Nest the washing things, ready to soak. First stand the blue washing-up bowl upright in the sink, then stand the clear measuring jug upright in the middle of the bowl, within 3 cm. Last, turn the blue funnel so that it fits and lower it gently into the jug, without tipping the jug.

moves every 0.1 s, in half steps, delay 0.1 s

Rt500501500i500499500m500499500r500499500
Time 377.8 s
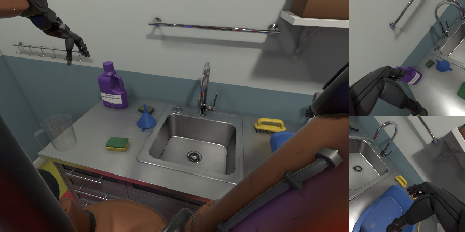C536 R600576354501600499526500597081t513490603i518589604m503589605r489590602e543512276 L412555420500600500473500404081t513510603i518411604m503411605r489410602e399512320

R500502500500502498500t500511501i500488501m500488500r500488500
R498506502502508498500i500488501
R496514506504516496500t500507501i500494500m500490500r500490500
R496520508504524492500t500502500m500500499
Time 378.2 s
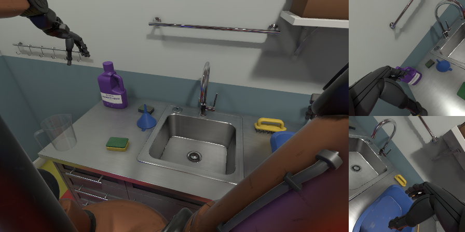C536 R600578354503600501532498595066t513500605i518578605m503578605r489578602e542512276 L412555420500600500473500404081t513510603i518411604m503411605r489410602e399512320

R496526510504530490500t500509501i500496501m500498500
R496528510504532488500t500501500i500499500m500499500
R494528510506532488500t500507500i500494500m500496500
R494524510506528490500t500501500i500500499m500499500
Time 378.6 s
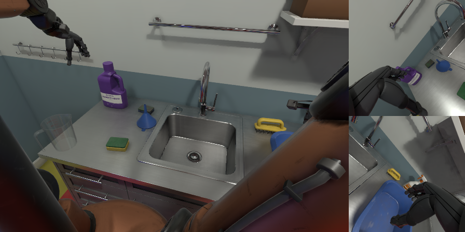C536 R599583357512599503552491585059t513504605i518575606m503576605r490577602e541511275 L412555420500600500473500404081t513510603i518411604m503411605r489410602e399512320

R496522510504526492500t500498500i500501500
R498522510504526492500
R498522510506526490500
R496522510506526490500
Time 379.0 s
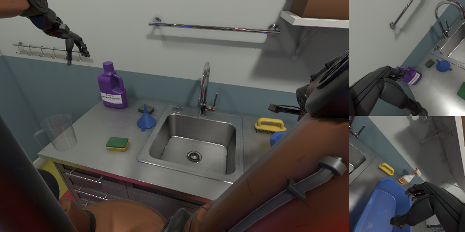C536 R598588359518598504566485574061t513503605i518576605m503576605r490577602e541511277 L412555420500600500473500404081t513510603i518411604m503411605r489410602e399512320

R496524510506530488500
R496528514506536486500
R496530516508536486500
R496530516508536486500
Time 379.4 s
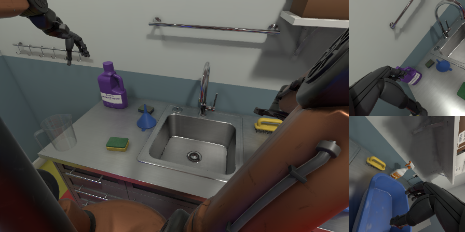C536 R597594362528596503580475555061t513502605i518576606m503576605r490577602e543513285 L412555420500600500473500404081t513510603i518411604m503411605r489410602e399512320

R494530516508536486500
R492530514508536488500
R494530514508536488500
R494532514506538486500
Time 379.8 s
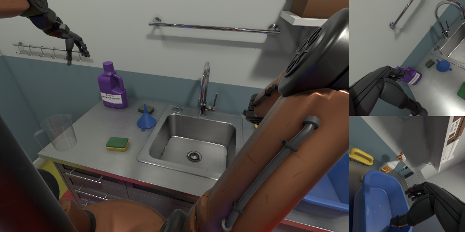C536 R597601366538593501588464530061t513502605i518576606m503576605r490577602e545517298 L412555420500600501473500404081t513510603i518411604m503411605r489410602e399512320

R494532516506536486500
R494534516506536488500
R494538516506536488500
R494546518506536486500
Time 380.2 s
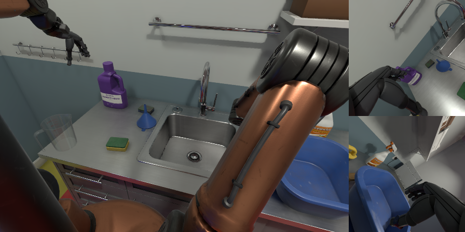C536 R595609369545589494589455503061t513502605i518576606m503576605r490577602e546525315 L412555420500600501473500404081t513510603i518411604m503411605r489410602e399512320

R494552518508534486500
R494556516506530488500
R496548512504524492500
R498534508504516494500 L500498498
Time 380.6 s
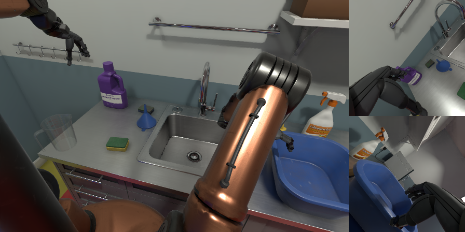C536 R595620373550585487583448481061t513502605i518576606m503576605r490577602e545537330 L412555420500600500473500404081t513510603i518411604m503411605r489410602e399512320

R498516504502508496500
R498506500
hold
hold
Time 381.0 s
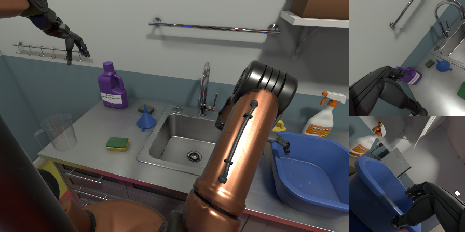C536 R594622373552585486582447478061t513502605i518576606m503576605r490577602e545540332 L412555420500600500473500404081t513510603i518411604m503411605r489410602e399512320

R506500510i500498500m500497500r500498500
R512504520t500502499i500496500m500495500r500496500
R520514526i500496500m500495500r500496500
R526526524t500503500i500496500m500496500r500495500
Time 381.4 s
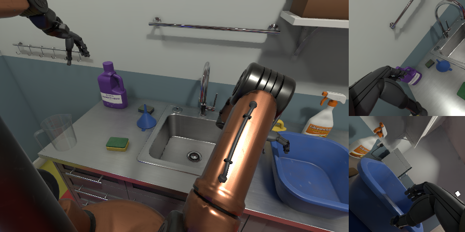C536 R597624377551585486582447478056t513504604i518573605m503572605r490573602e545543334 L412555420500600500473500404081t513510603i518411604m503411605r489410602e399512320

R530538514t500505500i500497500m500498500r500497500
R530546502t500509500i500496500m500498500
R528550494t500503500i500499500m500499500
R526548492t500507500i500495500m500498500
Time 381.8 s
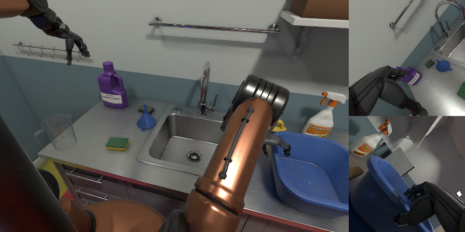C536 R603633378551585486582447478046t513510604i518569605m503569605r490571602e548551338 L412555420500600500473500404081t513510603i518411604m503411605r489410602e399512320

R520534496t500498500i500501500m500501500
R512522496t500498500i500501500m500501500
R504510498
hold
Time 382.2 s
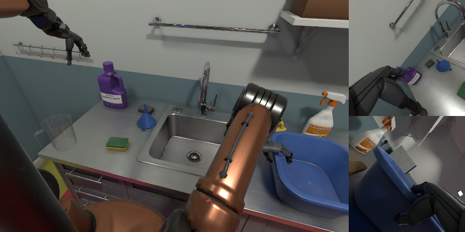C536 R606639377551585486582447478048t513509605i518569606m503570605r490571602e549556339 L412555420500600500473500404081t513510603i518411604m503411605r489410602e399512320

hold
Rt500505500i500495500m500495500r500495500
hold
Rt500505500i500495500m500495500r500495500
Rt500504500i500495500m500495500r500495500
Rt500504500i500494500m500495500r500495500
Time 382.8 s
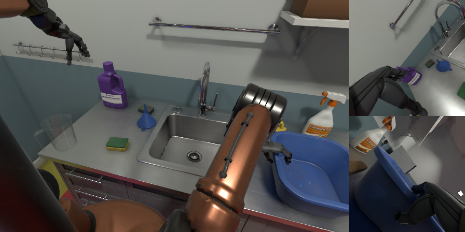C536 R606639377551585486582447478038t513514605i518564606m503565605r490565602e549555339 L412555420500600500473500404081t513510603i518411604m503411605r489410602e399512320

Rt500504500i500494500m500495500r500495500
Rt500504500i500494500m500495500r500494500
Rt500504500i500494500m500495500r500494500
Rt500505500i500494500m500495500r500494500
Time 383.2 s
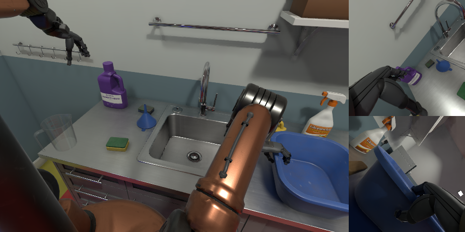C536 R606639377551585486582447478027t513518605i518557606m504558605r490559602e549555339 L412555420500600500473500404081t513510603i518411604m503411605r489410602e399512320

Rt500505500i500494500m500495500r500494500
Rt500505500i500494500m500495500r500494500
Rt500505500i500494500m500495500r500494500
Rt500505500i500493500m500495500r500494500
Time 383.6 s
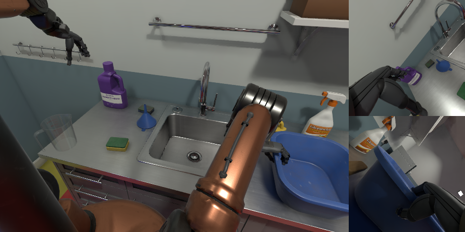C536 R606639377551585486582447478015t513523605i518550606m504552605r490551603e549555339 L412555420500600500473500404081t513510603i518411604m503411605r489410602e399512320

Rt500500499i500493500m500495500r500494500
Rt500499499m500495500r500494499
Rm500495500
R500498500m500495500
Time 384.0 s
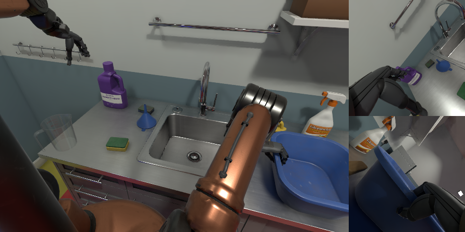C536 R606639377551585486582447478009t513523604i518543606m504546605r490544602e549555339 L412555420500600500473500404081t513510603i518411604m503411605r489410602e399512320

R500490500t501516496i499491497m500497498r500495500
R500480500t503530489i498484493m500495496
R498462500t505539480i498480489m501493494
R498446500i498483490
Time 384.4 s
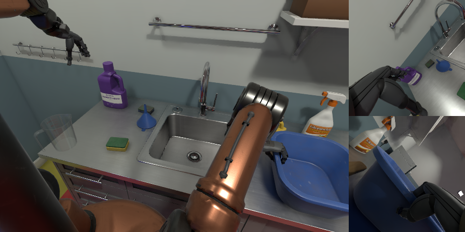C536 R606637377550585486582448478002t513524604i517538604m504540603r489539602e549553338 L412555420500600500473500404081t513510603i518411604m503411605r489410602e399512320

R500438500500498498500t505540478m500495498r501495497
R498438498t506538479r502492496
R498450498500500494500t507538480i498487493r503490495
R498466498
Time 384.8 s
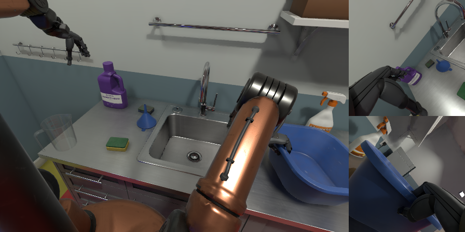C536 R606625377549586487583449479000t510525604i517535603m503540603r488543604e548544333 L412555420500600500473500404081t513510603i518411604m503411605r489410602e399512320

R498482500
hold
Rt507538479r500493495
R498496500498500494500
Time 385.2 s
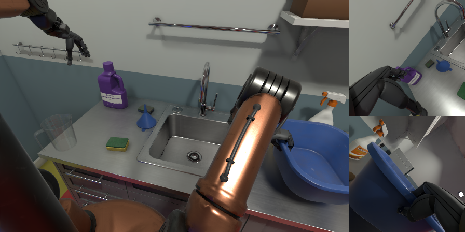C536 R606622377550586487583448478000t512525604i517536603m503539602r491540603e548543333 L412555420500600500473500404081t513510603i518411604m503411605r489410602e399512320

hold
Rm501495497
R500496498e480498512
Re458494523
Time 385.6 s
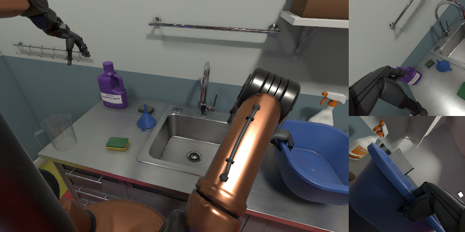C536 R606622377550585486583448478000t511525604i517536603m503539602r488540602e546543334 L412555420500600500473500404081t513510603i518411604m503411605r489410602e399512320

R498494498498500494500e444494527
Ri498487493m502494496e442500529
R498494500500502494500e440504529
Re440506529
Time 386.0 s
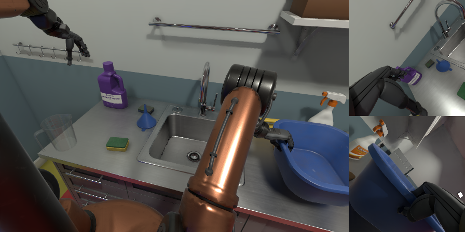C536 R606622377551585486582447479000t511525604i517537604m503538602r489540602e535543339 L412555420500600500473500404081t513510603i518411604m503411605r489410602e399512320

R498496498e438510529
R498496498e438518529
Re438522527
Re440526527
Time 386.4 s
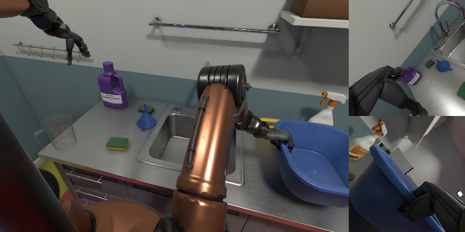C536 R606623377551585486582447478000t512526604i517537604m503538602r489540602e523546345 L412555420500600500473500404081t513510603i518411604m503411605r489410602e399512320

Re440530525
Re442534523
R500494498500500494500t508538479i498488493m502493495r502494497e446538523
Re450540521
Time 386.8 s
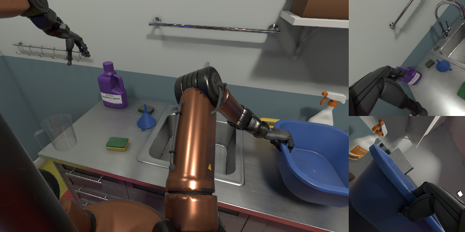C536 R606623377551585486582447478000t512526604i517537603m503538602r489540602e512551349 L412555420500600500473500404081t513510603i518411604m503411605r489410602e399512320

Re454542519
Ri498489494e456544517
R498494500e460544514
Re462546512
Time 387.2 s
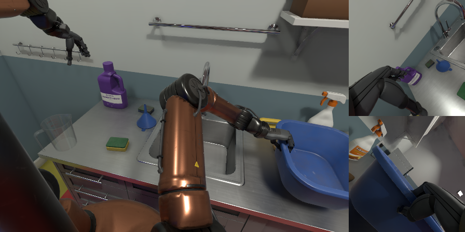C536 R606622377551585486582447478000t513526604i518537603m503538602r489539602e504559352 L412555420500600500473500404081t513510603i518411604m503411605r489410602e399512320

Re468548512
R500494500e470548510
Re472548508
Re474552508
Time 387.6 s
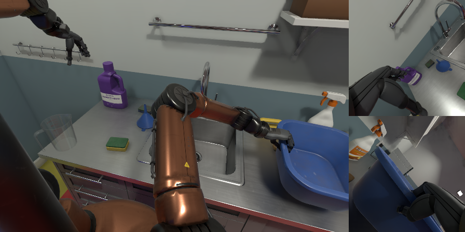C536 R606622377551585486582447478000t513526604i518538604m503538602r489538601e499567354 L412555420500600500473500404081t513510603i518411604m503411605r489410602e399512320

Re476550506
Rt505537479i498488494m501492494r502495497e478548504
Re478548502
R488494498500496494500e474536500
